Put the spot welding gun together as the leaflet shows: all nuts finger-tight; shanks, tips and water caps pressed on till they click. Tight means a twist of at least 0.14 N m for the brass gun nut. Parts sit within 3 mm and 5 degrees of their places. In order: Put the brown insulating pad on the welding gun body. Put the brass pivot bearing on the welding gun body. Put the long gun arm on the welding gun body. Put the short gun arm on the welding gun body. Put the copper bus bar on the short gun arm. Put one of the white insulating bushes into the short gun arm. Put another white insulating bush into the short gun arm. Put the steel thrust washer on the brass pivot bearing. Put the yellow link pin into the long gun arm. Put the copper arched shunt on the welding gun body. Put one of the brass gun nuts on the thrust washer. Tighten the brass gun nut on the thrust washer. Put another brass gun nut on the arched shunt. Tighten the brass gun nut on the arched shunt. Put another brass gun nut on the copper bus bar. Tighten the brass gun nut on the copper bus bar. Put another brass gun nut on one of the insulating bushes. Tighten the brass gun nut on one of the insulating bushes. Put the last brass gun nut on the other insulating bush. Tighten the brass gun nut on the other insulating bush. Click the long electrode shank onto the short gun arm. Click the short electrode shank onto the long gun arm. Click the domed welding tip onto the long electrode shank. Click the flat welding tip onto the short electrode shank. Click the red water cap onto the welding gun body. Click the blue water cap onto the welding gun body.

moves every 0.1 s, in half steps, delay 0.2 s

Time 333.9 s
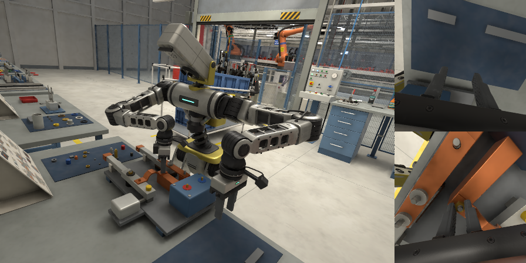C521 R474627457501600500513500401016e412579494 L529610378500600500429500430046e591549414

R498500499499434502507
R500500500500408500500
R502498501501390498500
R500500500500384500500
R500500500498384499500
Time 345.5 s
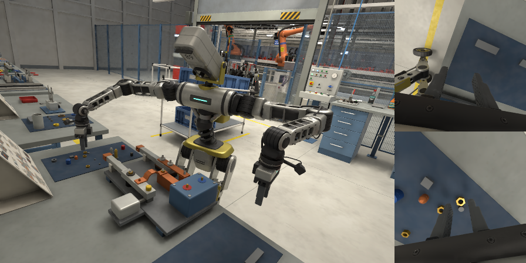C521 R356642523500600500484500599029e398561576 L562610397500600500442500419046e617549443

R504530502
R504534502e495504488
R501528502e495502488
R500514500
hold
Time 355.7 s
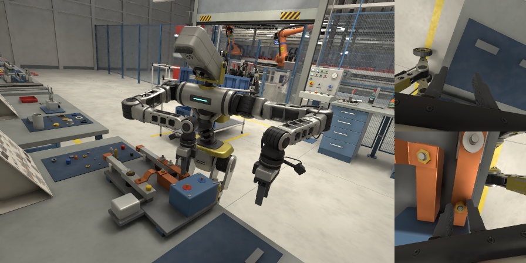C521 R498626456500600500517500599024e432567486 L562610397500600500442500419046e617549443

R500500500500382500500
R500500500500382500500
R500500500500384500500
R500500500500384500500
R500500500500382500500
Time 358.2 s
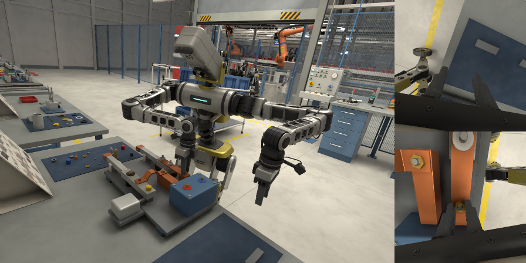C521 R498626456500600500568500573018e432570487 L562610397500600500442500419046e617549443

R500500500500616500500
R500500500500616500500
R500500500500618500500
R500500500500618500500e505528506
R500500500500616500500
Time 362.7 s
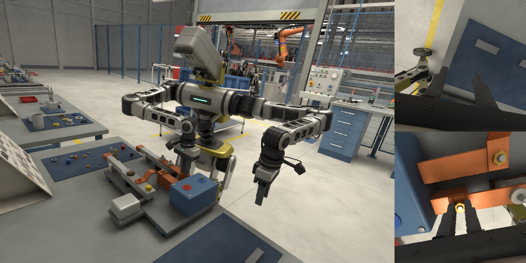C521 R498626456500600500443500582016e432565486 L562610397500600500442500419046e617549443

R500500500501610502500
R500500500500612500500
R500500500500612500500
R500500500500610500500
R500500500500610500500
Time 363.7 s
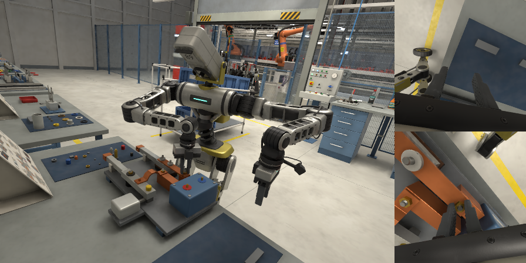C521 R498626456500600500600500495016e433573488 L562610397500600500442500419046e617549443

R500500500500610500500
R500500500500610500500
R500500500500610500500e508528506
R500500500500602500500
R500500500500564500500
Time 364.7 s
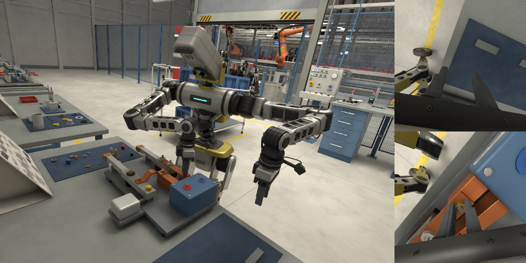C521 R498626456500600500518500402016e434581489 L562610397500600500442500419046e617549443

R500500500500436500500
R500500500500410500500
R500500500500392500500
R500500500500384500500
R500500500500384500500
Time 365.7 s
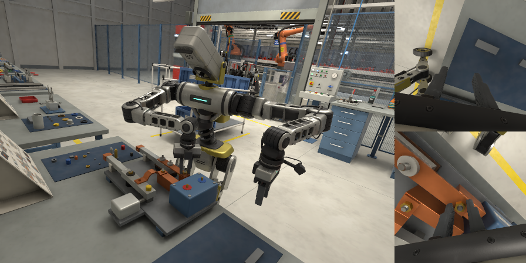C521 R498626456500600500592500538023e433571487 L562610397500600500442500419046e617549443

R500500500500382500500
R500500500500382500500
R500500500500382500500
R500500500500384500500
R500500500500384500500
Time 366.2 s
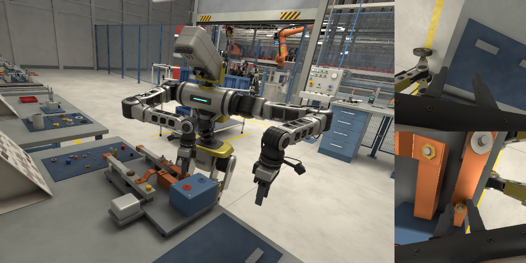C521 R498626456500600500494500600023e432566486 L562610397500600500442500419046e617549443

R500500500500382500500
R500500500500382500500
R500500500500384500500
R500498500500384500500
R500500500502382499500
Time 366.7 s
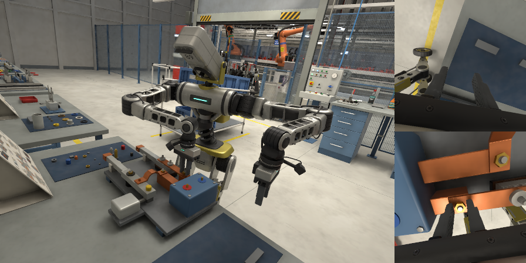C521 R498626455500600500408500538023e432563486 L562610397500600500442500419046e617549443

R500500500500382500500
R500500500500384500500
R500500500500396500489
R500500500500464500500
R500500500501540502500
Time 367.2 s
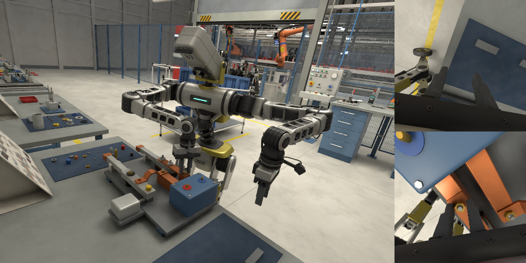C521 R498626456501600500418501443016e432561485 L562610397500600500442500419046e617549443

R500500500501586502500
R500500500500608500500
R500500500500616500500e495516504
R500500500500618500500
R500500500498618501500
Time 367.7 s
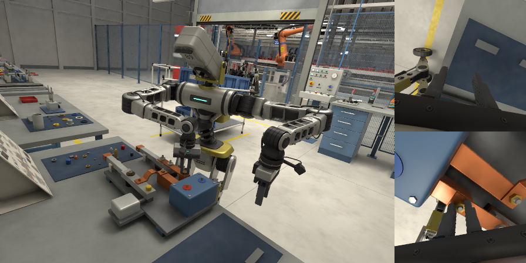C521 R498626456500600500402500518016e432563486 L562610397500600500442500419046e617549443

R500500500500618500500
R500500500500618500500
R500500500500616500500
R500500500500616500500
R500500500500618500500
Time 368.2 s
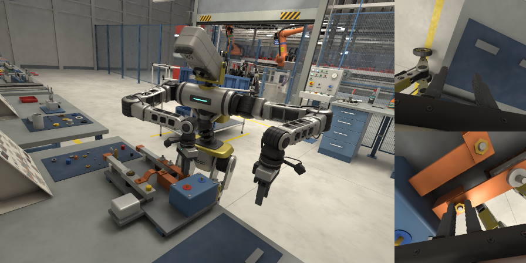C521 R498626456500600500474500597016e432566486 L562610397500600500442500419046e617549443

R500500500500618500500
R500500500500618500500
R500500500500618500500
R500500500500616500500
R500500500500616500500
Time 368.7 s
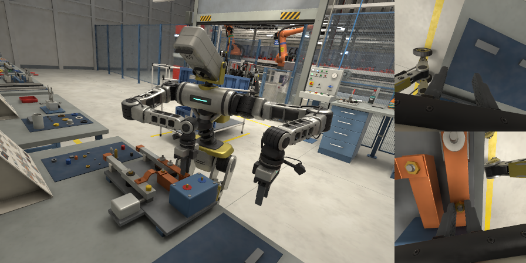C521 R498626456500600500576500565016e432569487 L562610397500600500442500419046e617549443

R500500500500618500500e504524505
R500500500500618500500
R500500500500616500500
R500500500500616500500
R500500500500618500500
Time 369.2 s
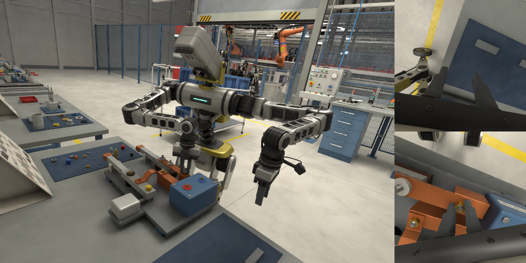C521 R498627456500600500586500450016e433575488 L562610397500600500442500419046e617549443

R500500500500618500500
R500500500500608500500
R500500500500568500500
hold
hold
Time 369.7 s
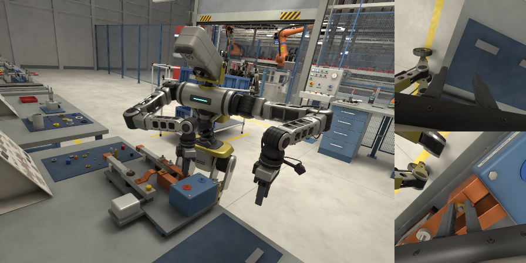C521 R498627456500600500519500402016e434580489 L562610397500600500442500419046e617549443

hold
R500500500500468500510
R500500500500434500507
R500500500500408500500
R500500500500392500500
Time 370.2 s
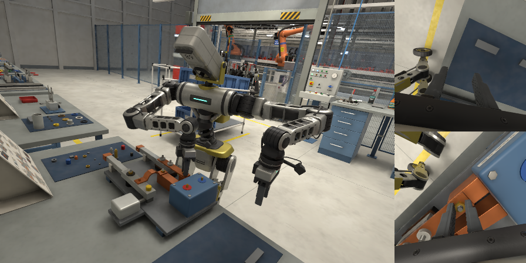C521 R498627456500600500549500413023e434579489 L562610397500600500442500419046e617549443

R500500500500384500500
R498500501501382502500
R500500500500384500500
R500500500502384499500
R500500500502382499500
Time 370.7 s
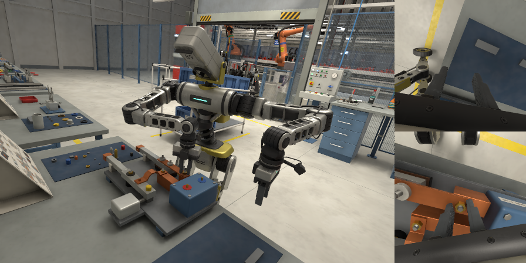C521 R498627456500600500600500494023e433573487 L562610397500600500442500419046e617549443

R500498500500382500500
R500500500500384500500
R500500500500384500500
R500500500500382500500
R500500500500382500500
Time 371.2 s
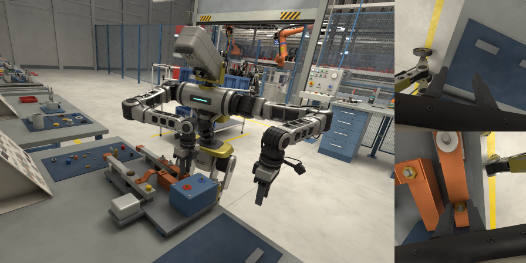C521 R498627456500600500549500587023e433568486 L562610397500600500442500419046e617549443

R500500500502384499500
R500500500502384499500
R500500500500382500500
R500500500500382500500
R500500500500384500500
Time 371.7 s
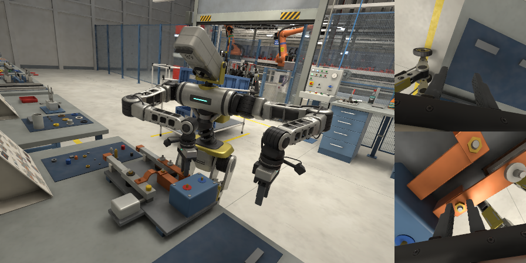C521 R498627456500600500433500574023e433564486 L562610397500600500442500419046e617549443

R500500500500384500500
R500500500502382499500
R500500500502382499500
R500498500500382500500
R500498500500396500477
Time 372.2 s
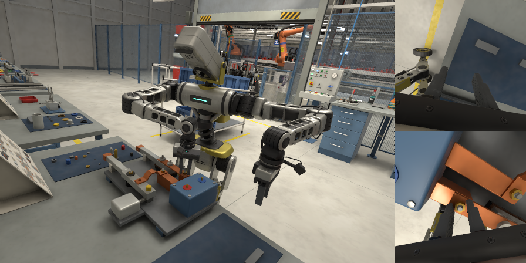C521 R498627456500600500404500472023e433561485 L562610397500600500442500419046e617549443

R500500500500464500500
R500502500500540500500
R500502500500588500500
R500502500500610500500
R500502500500616500500
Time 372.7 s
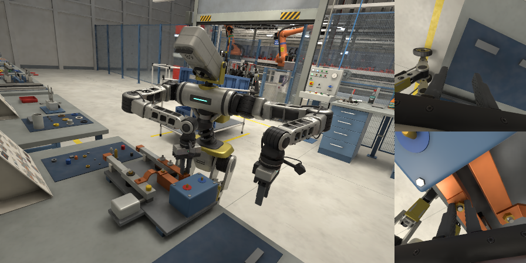C521 R498626456500600500403500474016e433561485 L562610397500600500442500419046e617549443

R500502500500618500500
R500502500500618500500e501518502
R500502500500618500500
R500502500500618500500
R500502500500618500500
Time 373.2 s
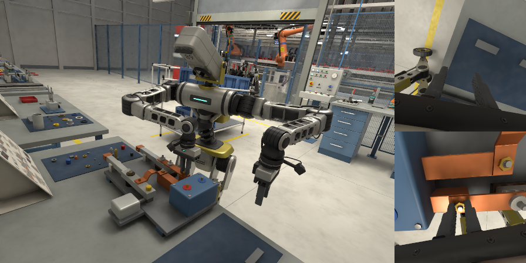C521 R498626456500600500435500576016e432564486 L562610397500600500442500419046e617549443

R500502500500616500500
R500502500500616500500
R500502500500618500500
R500502500500618500500
R500502500500618500500
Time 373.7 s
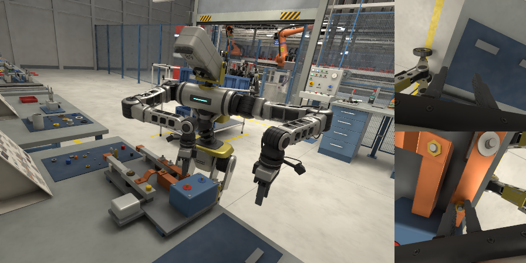C521 R498627456500600500550500586016e432568486 L562610397500600500442500419046e617549443

R500502500500618500500
R500502500500616500500
R500502500500616500500
R500502500500618500500
R500502500500618500500
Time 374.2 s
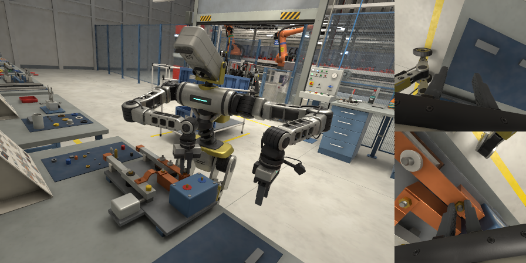C521 R498627456500600500600500492016e433572487 L562610397500600500442500419046e617549443

R500502500500616500500
R500502500500616500500e505528506
R500502500500618500500
R500502500500610500500
R500502500500568500500
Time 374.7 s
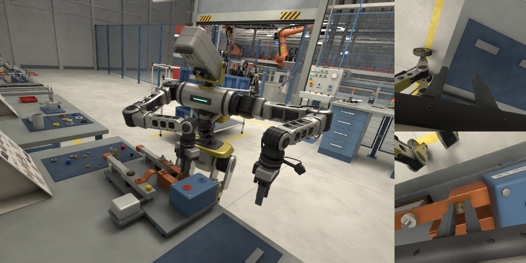C521 R498627456500600500546500411016e434579489 L562610397500600500442500419046e617549443

hold
hold
R500500500500500500500
hold
R500500500500500500510
R500500500500500500508
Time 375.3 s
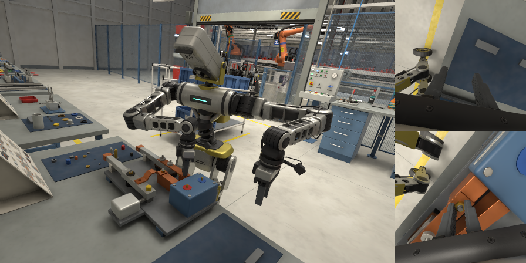C521 R498627456500600500517500401016e434580489 L562610397500600500442500419046e617549443

hold
hold
R500500500500494500500
R500500500500468500500
R500500500500438500500
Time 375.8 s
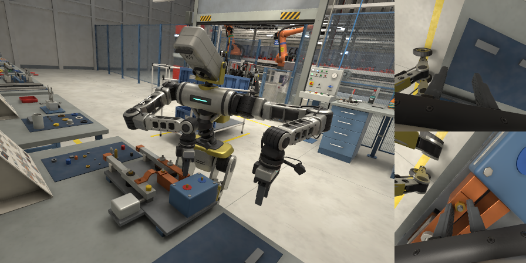C521 R498627456500600500522500403024e434580489 L562610397500600500442500419046e617549443

R500500500500418500500
R500500500500406500500
R500500500500402500500
R500500500502408499476
R500500500502442499500
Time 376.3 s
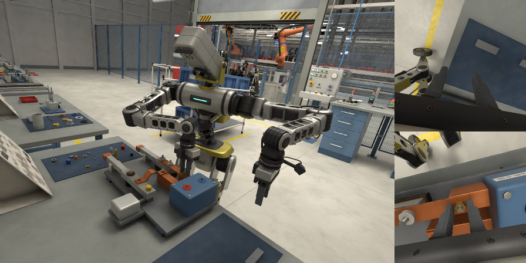C521 R498627456500600500582500443024e433576488 L562610397500600500442500419046e617549443

hold
hold
R500500500500506500500
R500500500500532500500
R500500500500558500500
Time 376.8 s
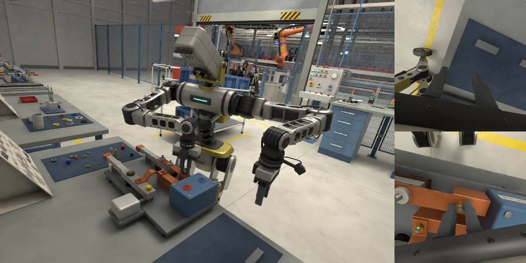C521 R498627456500600500592500461016e433574488 L562610397500600500442500419046e617549443

R500500500500560500500
R500500500500546500500
R500500500500526500500
hold
hold
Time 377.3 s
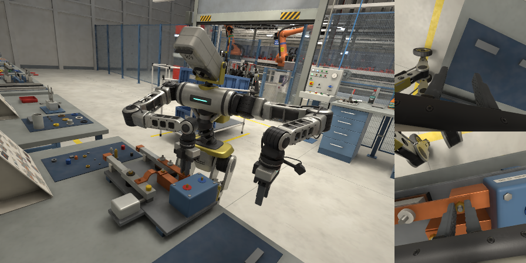C521 R498627456500600500570500429016e433577488 L562610397500600500442500419046e617549443

R500500500500524500500
R500500500500546500500
R500500500498552501500
R500500500500552500500
R500500500500554500500
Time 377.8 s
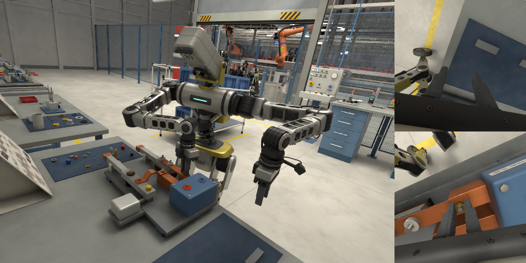C521 R498627456500600500545500411016e434578489 L562610397500600500442500419046e617549443

R499500498500552500500
R500500500500534500500
hold
hold
hold
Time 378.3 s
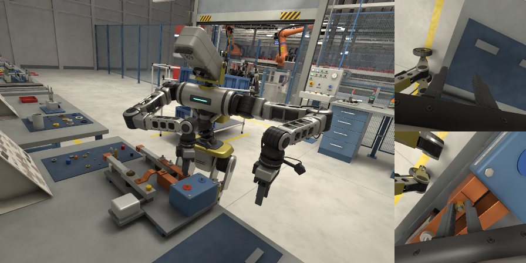C521 R498627456500600500519500402018e434580489 L562610397500600500442500419046e617549443

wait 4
R501500502500502500510
R501500502500502500507
hold
hold
R500488500
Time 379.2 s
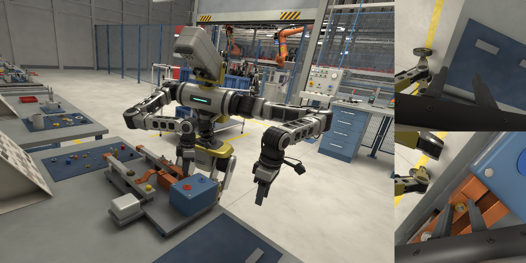C521 R498627456500600500518500402025e434580489 L562610397500600500442500419046e617549443

R500464500
R487448506500492500500
R465448514500478500500e465452505
R435460525500462500504e437454527
R406478537500446500500
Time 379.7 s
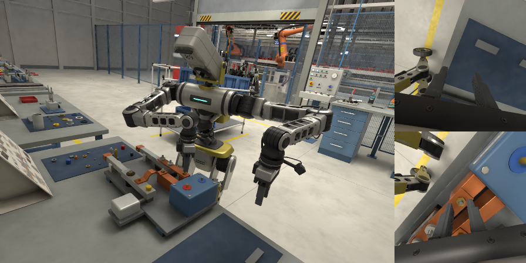C521 R496619457500600500522500403025e430573489 L562610397500600500442500419046e617549443

R388492547502434499500
R382494549501430502500
R385494549501430502500
R385494549501430502500
R382496549500430500500
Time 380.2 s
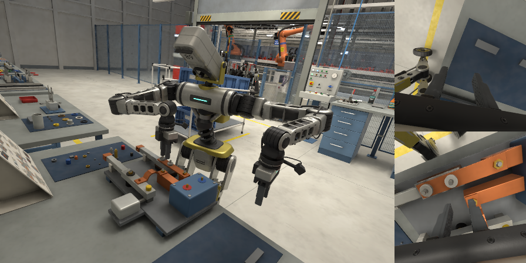C521 R465613470500600500576500435029e406568511 L562610397500600500442500419046e617549443

R384500548500430500500
R384506548501430502500
R384512548501430502500
R386520548500430500500
R388528547500432500500
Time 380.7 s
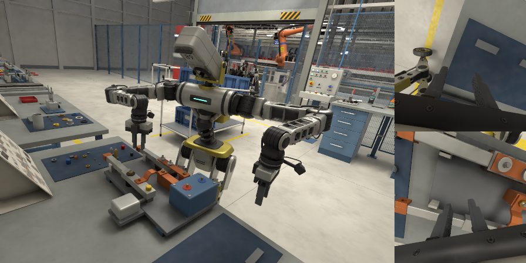C521 R435614482500600500599500489029e394564545 L562610397500600500442500419046e617549443

R388534547501432502500
R389540545501432502500
R391546544500434500500
R392548546500434500500
R392546546498434501500
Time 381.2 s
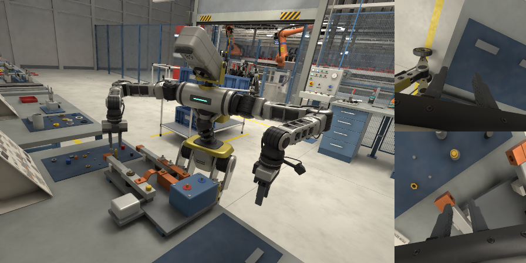C521 R404623495501600500586499551029e396562568 L562610397500600500442500419046e617549443

R392546543498434501500
R394546544500436500500
R395546543500436500500
R410540536498444501500
R434528527500458503500
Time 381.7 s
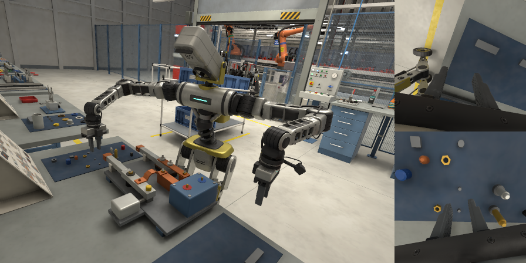C521 R374636508501600500540499591029e397562573 L562610397500600500442500419046e617549443

R462516516501474502500
R485506504
hold
hold
R500516497e499496496
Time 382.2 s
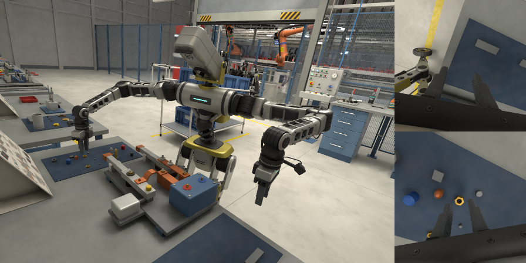C521 R361642513500600500514500599029e397564572 L562610397500600500442500419046e617549443

R500530497
R502532496
R502528499
R500516500
R500506500498500501500
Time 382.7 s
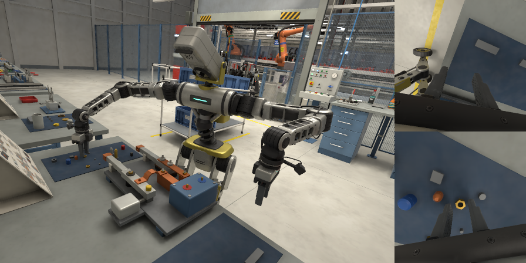C521 R362647513500600500514499599029e396565569 L562610397500600500442500419046e617549443

hold
R501500502500500500471
hold
R500500500
hold
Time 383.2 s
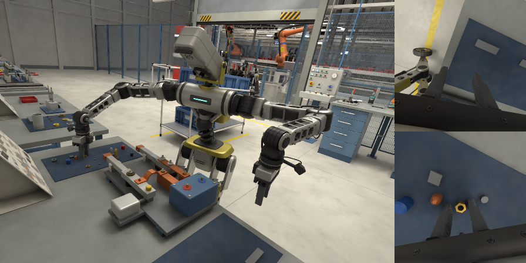C521 R362649513500600500514500599016e397565569 L562610397500600500442500419046e617549443

hold
hold
R504474499500498500500
R512448495500494500500
R532438489500482500500
R559438480500468500500
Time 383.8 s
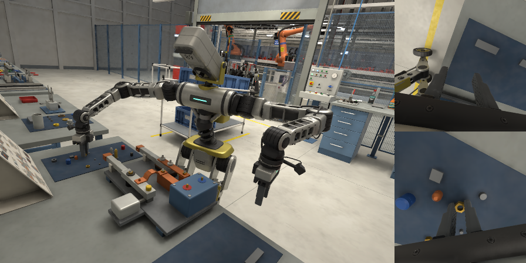C521 R363643513500600500512500599016e397563571 L562610397500600500442500419046e617549443

R585438471500454500500
R602438467502444499500
R610438466502440499500
R611438465499438498500
R611442465500438497500
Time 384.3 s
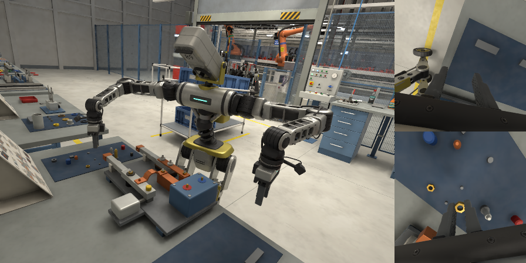C521 R386626504499600500468500595016e398560575 L562610397500600500442500419046e617549443

R611444462502438499500
R616452461502436499500e485502442
R619462461502434499500e486500423
R621476461502434499500
R623490460499434498500
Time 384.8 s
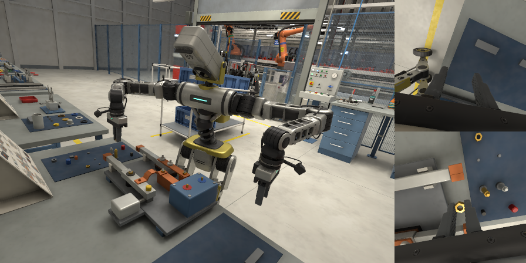C521 R418611494499600500419499559016e395560562 L562610397500600500442500419046e617549443

R622504458499432498500
R623516460502432499500
R623522460502434499500e530518368
R620524460499434498500
R619524461499434498500
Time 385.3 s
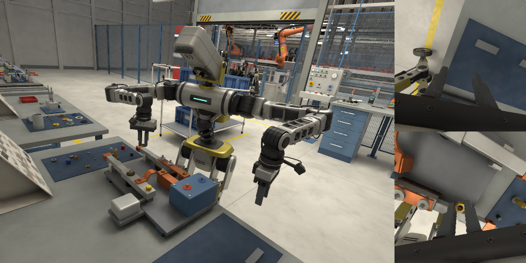C521 R452613483499600501400499497016e397565528 L562610397500600500442500419046e617549443

R613524463499438498500
R589518470499452498500
R561512480499466498500
R531506490500482500500
R509504498
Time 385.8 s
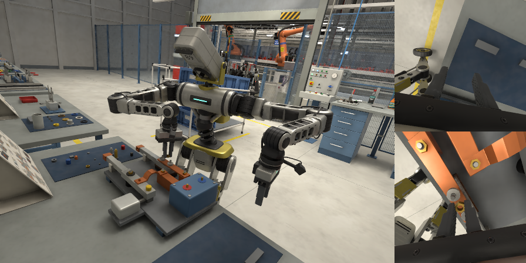C521 R479619474500600500414500449016e413569502 L562610397500600500442500419046e617549443

hold
hold
hold
hold
R500508500
R500518500499500498500
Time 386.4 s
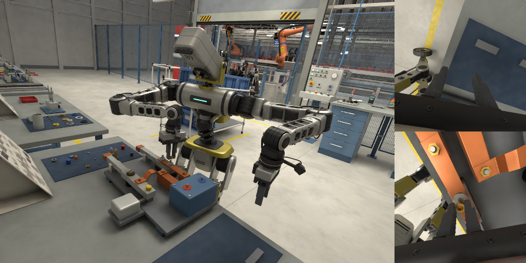C521 R480619473500600500415500447016e414569501 L562610397500600500442500419046e617549443

R500522500
R500520500500504500500
R500512500500532500500
R500502500500562500500
R501502502500588500500
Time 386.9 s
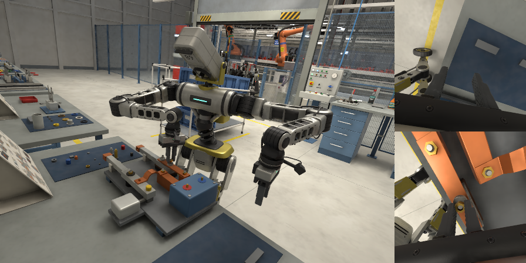C521 R480623473500600500410500456016e414572502 L562610397500600500442500419046e617549443

R501502502500606500500
R501502502502612499500
R503502500500612500500
R503502500500612500500
R503502500499612498500
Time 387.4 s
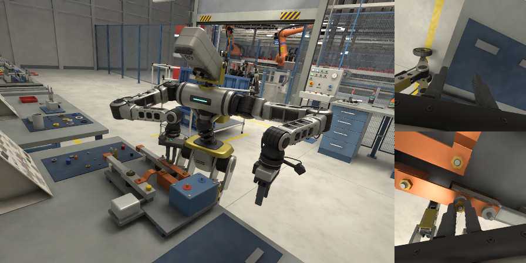C521 R480624473500600500408500540016e415576503 L562610397500600500442500419046e617549443

R503502500499614498500e500502503
R503502500499614498500
R502502499499612498500
R502500499499612498500e497494500
R502500499500612500500
